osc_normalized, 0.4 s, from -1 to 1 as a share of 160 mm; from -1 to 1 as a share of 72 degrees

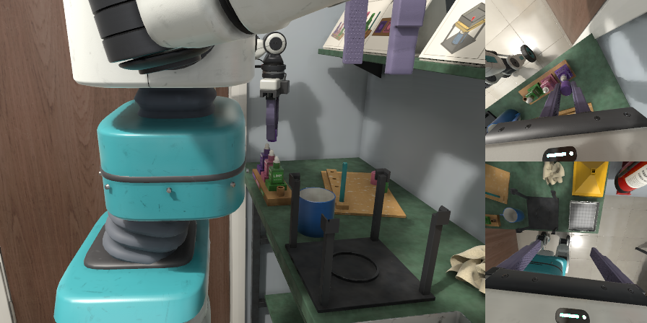R 277 -126 400, 0 0 -100, 0 -100 0, 128. L 256 535 141, 1 0 -100, 34 94 0, 27. Base. Camera 101 -575 427, 6 95 -32, 100 -6 1

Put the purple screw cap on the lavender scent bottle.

[0.000, 0.000, 0.000, 0.000, 0.000, 0.000, -1.00, -0.069, -0.004, -0.007, 0.002, 0.000, 0.002, 0.70, 0.000, 0.000, 0.000]
